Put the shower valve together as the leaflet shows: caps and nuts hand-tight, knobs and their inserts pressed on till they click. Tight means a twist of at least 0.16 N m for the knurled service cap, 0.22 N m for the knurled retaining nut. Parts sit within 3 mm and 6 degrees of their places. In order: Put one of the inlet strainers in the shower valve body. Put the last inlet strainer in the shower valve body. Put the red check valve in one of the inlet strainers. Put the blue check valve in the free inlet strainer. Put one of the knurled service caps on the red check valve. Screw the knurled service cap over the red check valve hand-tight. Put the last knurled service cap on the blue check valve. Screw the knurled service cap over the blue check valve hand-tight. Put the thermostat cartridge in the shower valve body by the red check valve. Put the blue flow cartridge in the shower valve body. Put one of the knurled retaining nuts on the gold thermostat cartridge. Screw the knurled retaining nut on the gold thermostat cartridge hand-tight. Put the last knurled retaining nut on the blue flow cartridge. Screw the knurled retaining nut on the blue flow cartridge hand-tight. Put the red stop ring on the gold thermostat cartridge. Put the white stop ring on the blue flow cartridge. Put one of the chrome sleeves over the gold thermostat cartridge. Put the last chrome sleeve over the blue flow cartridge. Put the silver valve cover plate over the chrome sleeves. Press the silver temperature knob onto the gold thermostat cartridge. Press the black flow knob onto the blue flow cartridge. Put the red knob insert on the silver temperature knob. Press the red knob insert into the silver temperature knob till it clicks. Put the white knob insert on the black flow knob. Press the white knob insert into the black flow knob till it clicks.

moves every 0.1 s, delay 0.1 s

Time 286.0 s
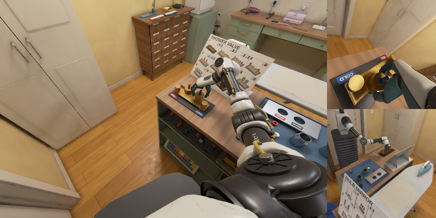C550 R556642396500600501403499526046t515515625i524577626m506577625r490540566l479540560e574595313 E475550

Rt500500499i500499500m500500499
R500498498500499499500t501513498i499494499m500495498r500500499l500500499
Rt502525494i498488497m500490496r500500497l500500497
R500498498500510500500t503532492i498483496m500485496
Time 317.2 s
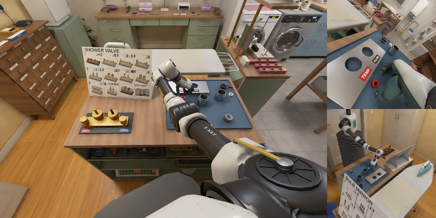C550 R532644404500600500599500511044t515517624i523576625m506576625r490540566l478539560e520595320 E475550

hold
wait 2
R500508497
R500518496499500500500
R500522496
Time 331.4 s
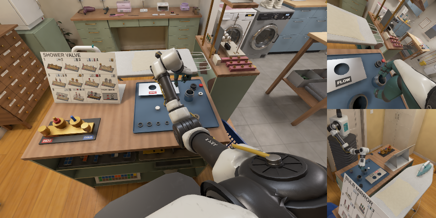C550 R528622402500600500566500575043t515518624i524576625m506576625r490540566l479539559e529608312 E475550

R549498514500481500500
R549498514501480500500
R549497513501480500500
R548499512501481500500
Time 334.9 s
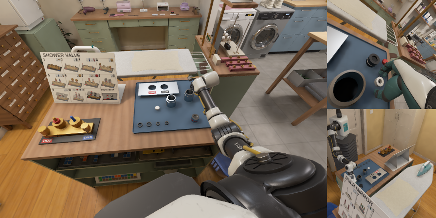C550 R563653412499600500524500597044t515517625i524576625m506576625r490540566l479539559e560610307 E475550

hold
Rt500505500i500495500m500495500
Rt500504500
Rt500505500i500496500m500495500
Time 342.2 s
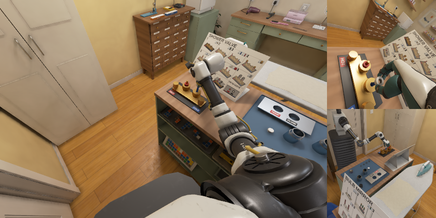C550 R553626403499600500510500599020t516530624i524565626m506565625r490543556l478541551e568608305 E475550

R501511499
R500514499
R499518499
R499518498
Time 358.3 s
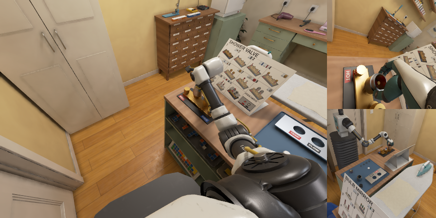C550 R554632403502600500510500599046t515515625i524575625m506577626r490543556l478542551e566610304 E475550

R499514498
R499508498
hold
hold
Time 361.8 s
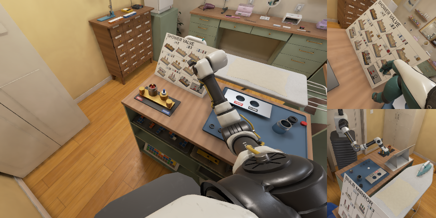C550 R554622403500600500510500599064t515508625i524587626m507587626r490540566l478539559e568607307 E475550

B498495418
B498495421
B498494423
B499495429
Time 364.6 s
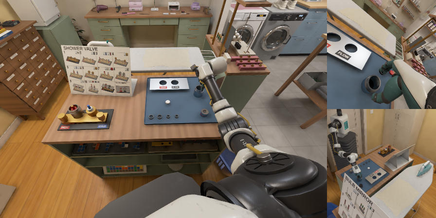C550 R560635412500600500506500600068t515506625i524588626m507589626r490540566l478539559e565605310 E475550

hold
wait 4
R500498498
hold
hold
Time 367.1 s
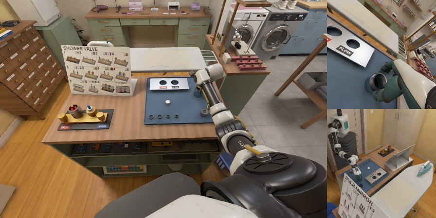C550 R560643412500600500506500600050t515512625i524578626m506576626r490540566l478539559e563607309 E475550

Rt500499500i500494500m500499500
Ri500494500
Rt500505499i500498499m500496498
Rt501513499i499497499m500493498r500500498l501500499
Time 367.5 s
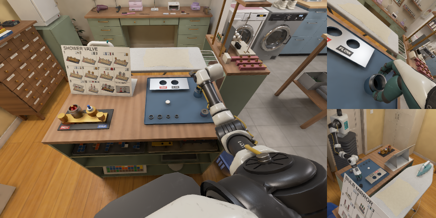C550 R560643412500600500506500600048t515511625i524575625m506574625r490540566l478539559e563607309 E475550

Rt502520497i499494498m500491497r500500497l501500497
Ri499493499
Rt501519497i499492499m500489497r500500497
R499492499i499491499r500500497l500500498
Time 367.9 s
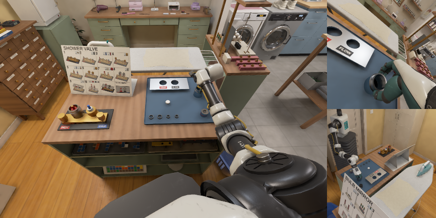C550 R560643412500600500506500600045t515514624i524575625m507574625r490540563l479539556e563607309 E475550

R499481499l501501498
R500466499r500500497l501501498
R500454498l500501498
R500446499r500501497l500500498
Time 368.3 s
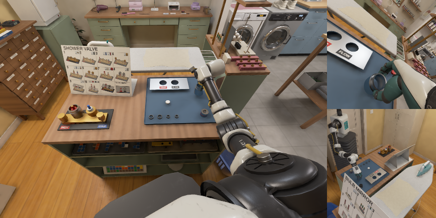C550 R560632412500600500507500600045t515514624i524575626m507573625r491540559l479540554e565605310 E475550

R499446499
R499454499l500501498
R499465499r499501498
R499478498
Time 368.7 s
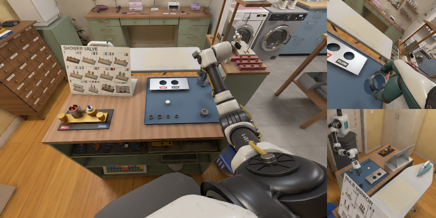C550 R559615413500600500507500600045t515514624i524575626m507573625r490541557l479541552e565599315 E475550

R500488498
Rr500502499
hold
hold
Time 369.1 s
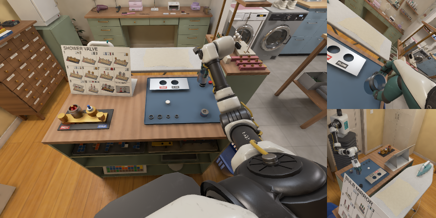C550 R560612412500600500506500600045t515514624i524575626m507573625r490543556l478541551e565598316 E475550

R499498499
B500501505
B499502515
B497504527
B496505538
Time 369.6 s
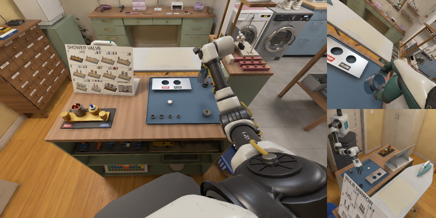C550 R559612412500600500506500600045t515514624i524575626m507573625r490543556l478541551e566598315 E475550

B495507548
B495508557
B494509563
B493510571
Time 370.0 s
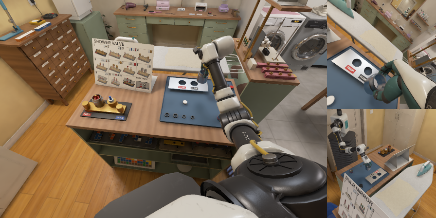C550 R559612412500600500506500600045t515514624i524575626m507573625r490543556l478541551e568598314 E475550

B492510575
B492511578
B492511580
B492511580
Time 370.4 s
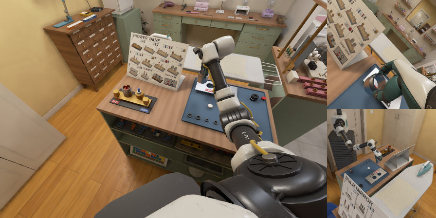C550 R559612412500600500506500600045t515514624i524575626m507573625r490543556l478541551e565598316 E475550

B493510576
B493510573
B494510567
B494509562
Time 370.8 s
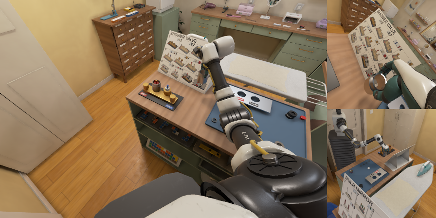C550 R560612412500600500506500600045t515514624i524575626m507573625r490543556l478541551e565598316 E475550

B495507553
B496506544
B497505534
B497503523
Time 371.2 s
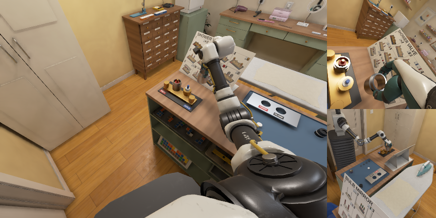C550 R560612413500600500507500600045t515514624i524575626m507573625r490543556l478541551e565598316 E475550

B499502512
hold
hold
R498498498
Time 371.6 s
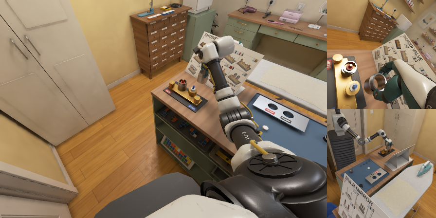C550 R560612413500600500507500600045t515514624i524575626m507573625r490543556l478541551e565598316 E475550

R491497494
R482498490500501500500
R472498486500502500500
R468499484500503500500
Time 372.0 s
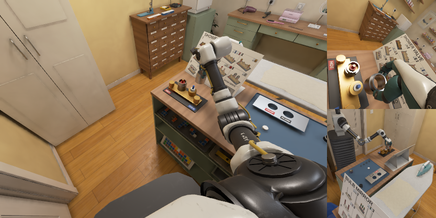C550 R554612410500600500508500600045t515514624i524575626m507573625r490543556l478541551e562601315 E475550

R474501487
R484504492
R493504496
R497503497
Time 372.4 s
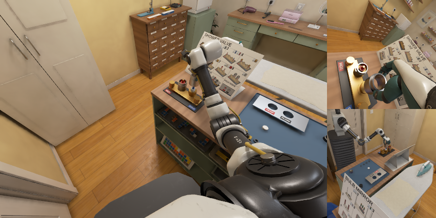C550 R547614406500600500510500600045t515514624i524575626m507573625r490543556l478541551e558605313 E475550

R499501498
hold
R499499499
hold
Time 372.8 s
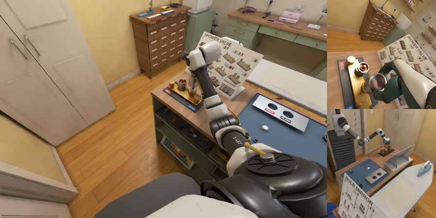C550 R546615406500600500509500600045t515514624i524575626m507573625r490543556l478541551e557605313 E475550

hold
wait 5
R502505500
R504512501
R504521501501500500500
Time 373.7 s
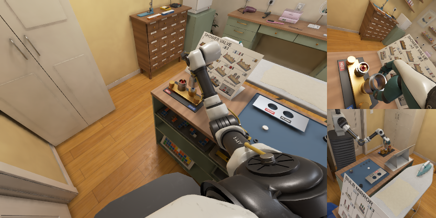C550 R547617407500600500510500600045t515514624i524575626m507573625r490543556l478541551e558606312 E475550

R501523500
R500522498
R499516498
R499512498
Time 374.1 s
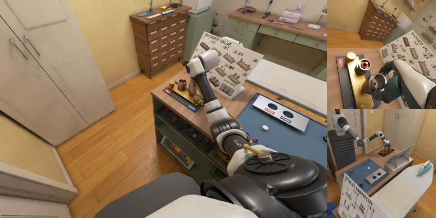C550 R548626407500600501509499600045t515514624i524575626m507573625r490543556l478541551e558609309 E475550

R499509499
R500505499
hold
hold
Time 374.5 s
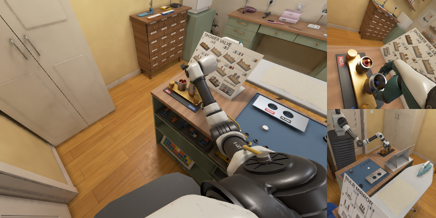C550 R548630407500600501509499600045t515514624i524575626m507573625r490543556l478541551e558610308 E475550

Rt499518497i499491498
hold
R499503498
R499511498
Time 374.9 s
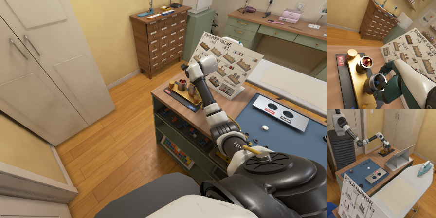C550 R548630407500600501509499600045t514513624i524574625m507573625r490543556l478541551e558610308 E475550

R499516498t502518498
R499516499
R500511499
R500505498
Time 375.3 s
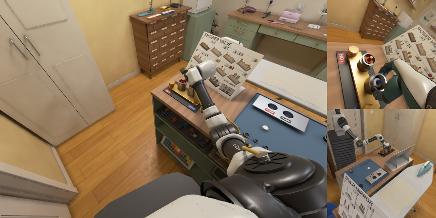C550 R548636407500600501509499600045t514513624i524574625m507573625r490543556l478541551e558611306 E475550

hold
hold
Rt501514498i499494499m499493498
Rt500505500i500498500m500498500
Rt500499500i500501500m500501500
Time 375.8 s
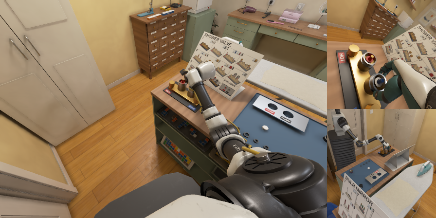C550 R548637407500600501509499600046t515513624i524574625m506573625r490543556l478541551e558612306 E475550

R499497499t500497500i500503500m501503500
R499490499t500495500i500505500m500505500
R499481499t500491500i500512500m500514500r500498504l500500503
R500470499499500499500t500495500i500509500m500511500l500499503
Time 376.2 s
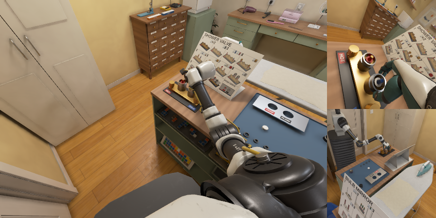C550 R548634407500600501510499600057t514508624i524581625m507580625r490543556l478541552e558611307 E475550

R499466499t500499500m500507500r500498507l501498506
R499469499r500500504l500498504
R499477499r500500502l500500503
R500487499r500500502l500500502
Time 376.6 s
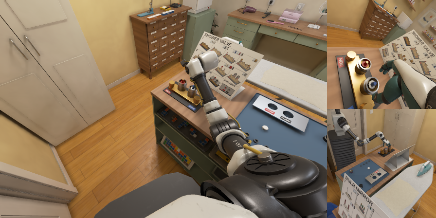C550 R548623407501600500509500600065t515506624i524586625m507587625r490541563l478539557e558607310 E475550

hold
Rr500500502
Rr500500502l500500501
hold
Rt500499500i499502500
Rt500489500i499514497m499507499r499501504l501500501
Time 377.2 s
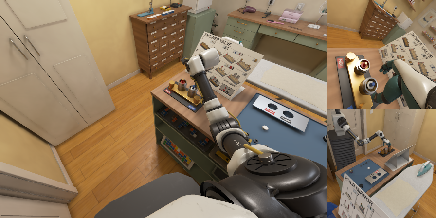C550 R548622407501600500509500600066t514506624i524588625m507587625r490541566l478540559e558607311 E475550

Rt501474495i498529491m499519496r498507527l501498514
R499498498t501464486i498537484m498536488r496542548l497519541
Rt500470485i498526487m498534485r494580537l492561540
Rt499481486i499517490m498522489r499581512l489584511
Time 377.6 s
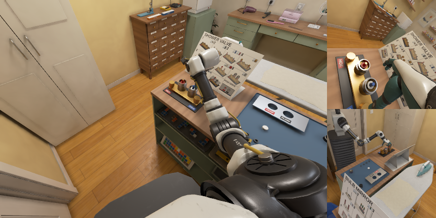C550 R548622407501600500509500600096t515472614i522623612m505619616r487577614l476556600e558607311 E475550

Rt500492492i499507495m499511492r501546494l492564489
Rr503515493l498531480
Rm500503498r501507496l501510490
R498498496500498500500l501505494
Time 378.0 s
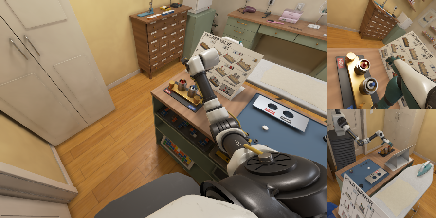C550 R548622407501600500509500600096t515464607i521630607m504630608r488626607l469623586e558607311 E475550

R494498491500494500500
R491498485500490500500
R487498479500485500500
R485498476500483501500
